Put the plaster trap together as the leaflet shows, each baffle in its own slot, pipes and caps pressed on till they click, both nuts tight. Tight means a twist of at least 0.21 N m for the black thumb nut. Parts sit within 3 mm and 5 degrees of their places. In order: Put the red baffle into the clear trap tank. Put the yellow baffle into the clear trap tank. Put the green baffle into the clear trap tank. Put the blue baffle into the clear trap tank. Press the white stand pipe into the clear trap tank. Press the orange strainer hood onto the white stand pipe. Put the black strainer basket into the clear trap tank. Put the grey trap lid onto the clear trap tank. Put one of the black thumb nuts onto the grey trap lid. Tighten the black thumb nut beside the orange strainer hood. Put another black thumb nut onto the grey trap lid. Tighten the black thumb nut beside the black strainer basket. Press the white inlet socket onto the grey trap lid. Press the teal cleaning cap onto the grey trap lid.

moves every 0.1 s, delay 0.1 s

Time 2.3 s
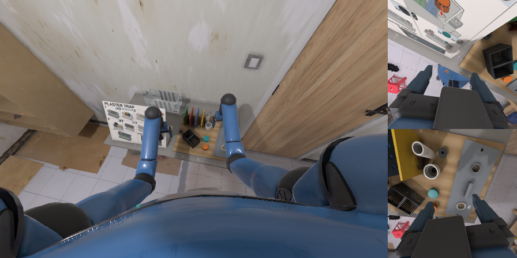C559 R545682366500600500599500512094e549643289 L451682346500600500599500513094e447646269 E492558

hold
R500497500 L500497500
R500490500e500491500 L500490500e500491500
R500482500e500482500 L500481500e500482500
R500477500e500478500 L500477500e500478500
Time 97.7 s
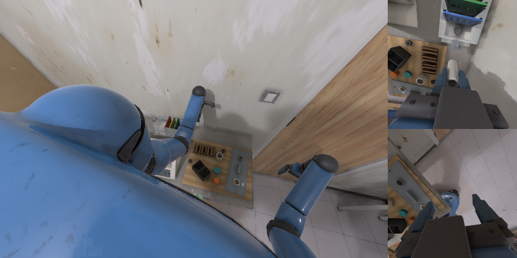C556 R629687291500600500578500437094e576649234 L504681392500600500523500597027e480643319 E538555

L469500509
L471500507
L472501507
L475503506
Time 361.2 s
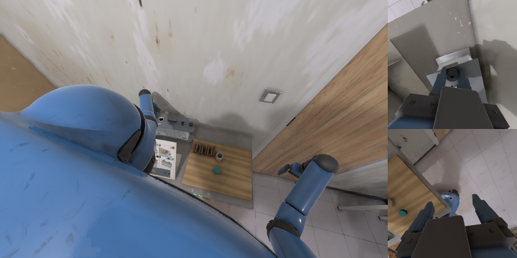C556 R629687291500600500578500437094e576649234 L422703412501600500570499572029e444626338 E538555

hold
hold
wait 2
L500500500
hold
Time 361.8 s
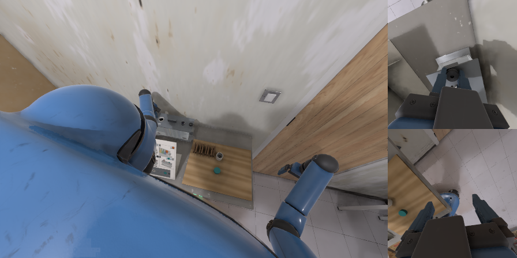C556 R629687291500600500578500437094e576649234 L422703412501600500570499572029e444626338 E538555

hold
hold
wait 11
L500500500500503500500
L500500500500510500500
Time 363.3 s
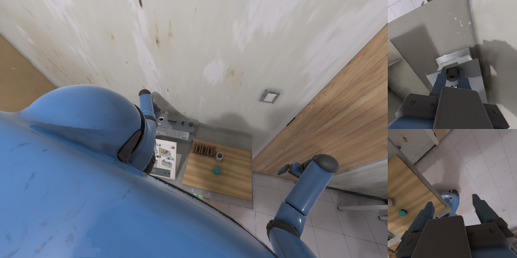C556 R629687291500600500578500437094e576649234 L422703412501600500570499572029e444626338 E538555

L500500500500514500500
L500500500500515500500
L500500500500515500500
L500500500500515500500
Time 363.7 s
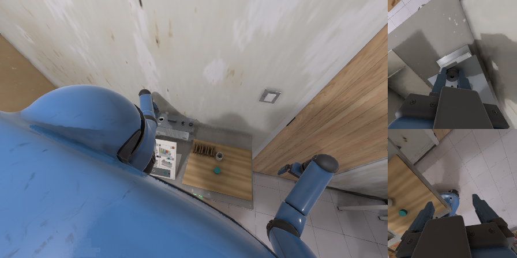C556 R629687291500600500578500437094e576649234 L422703413501600500582499558029e444626338 E538555

L500500500500515500500
L500500500500515500500
L500500500500515500500
L500500500500515500500
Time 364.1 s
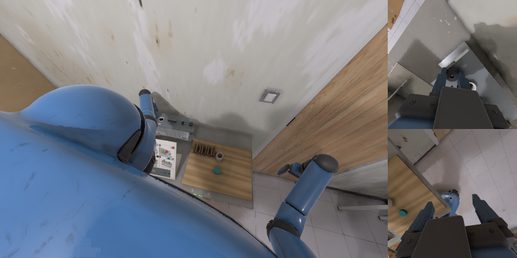C556 R629687291500600500578500437094e576649234 L422703413501600499594499534029e444626339 E538555

L500500500500515500500
L500500500500515500500
L501500500500515500500
L501500500500515499500
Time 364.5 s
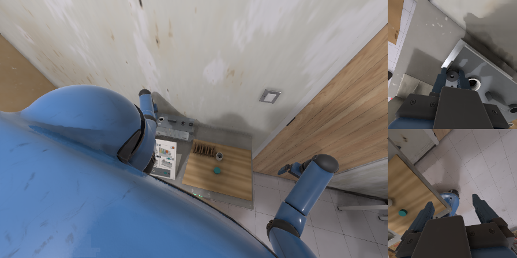C556 R629687291500600500578500437094e576649234 L422703413501600499599499511029e444626339 E538555

L500499500500515499500
L500499500501514500500
L500499500501514500500
L500499500500515500500
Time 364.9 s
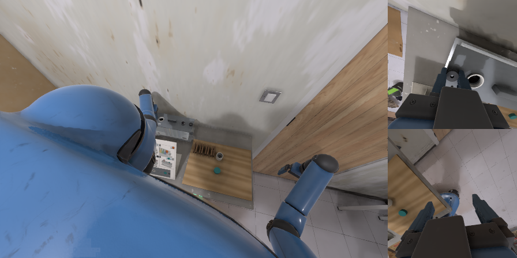C556 R629687291500600500578500437094e576649234 L422703413501600499600499491029e445626338 E538555

L500499500500512500500
hold
hold
L501499500500503500500
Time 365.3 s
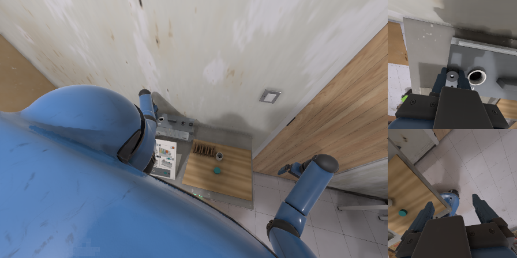C556 R629687291500600500578500437094e576649234 L422703413501600499597499475029e444626338 E538555

L501499500500516499500
L500499500500529499500
L500499500500534500500
L500500500501536500500
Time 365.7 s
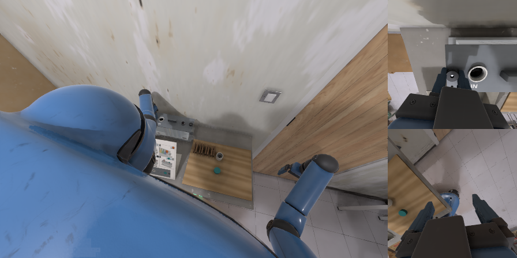C556 R629687291500600500578500437094e576649234 L422703413501600499588499453029e444625339 E538555

L500500500501536499500
L500500500500536500500
L500499500500536500500
L500499500500536500500
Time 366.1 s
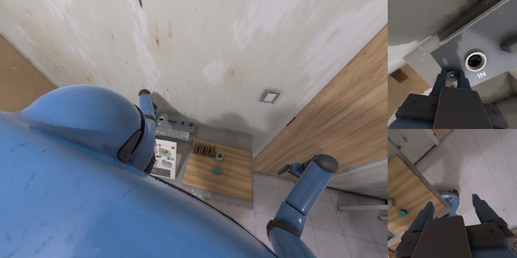C556 R629687291500600500578500437094e576649234 L422703413501600499550499414029e444625339 E538555

L500499500500536499500
L501499500500536499500
L500499500500536500500
L500499500501536500500
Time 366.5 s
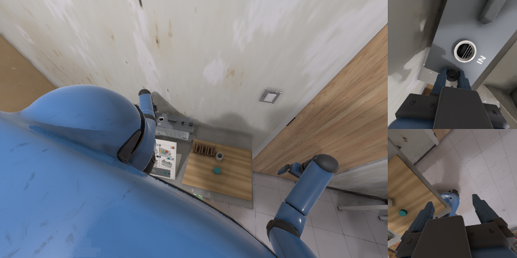C556 R629687291500600500578500437094e576649234 L422703413501600499497499400029e444625339 E538555

L500499500501536500500
L500500500500536500500
L500500500500533500500
L500500500500520500500
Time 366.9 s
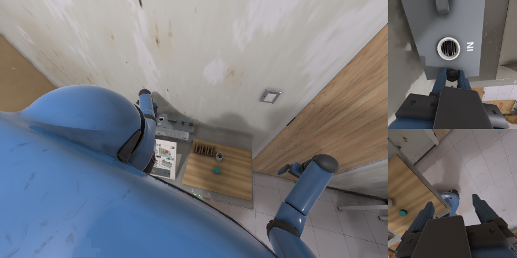C556 R629687291500600500578500437094e576649234 L422703413500600499444499417029e444625339 E538555

L500499500500507500500
hold
hold
L500499500500500500516
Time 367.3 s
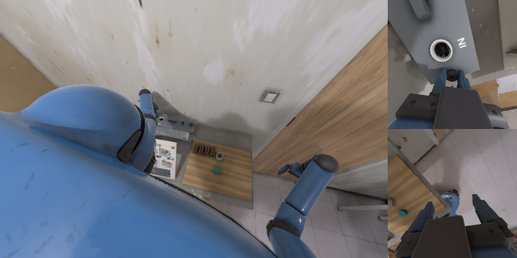C556 R629687291500600500578500437094e576649234 L422703413500600499430499429029e444625339 E538555

hold
hold
hold
L500500499
hold
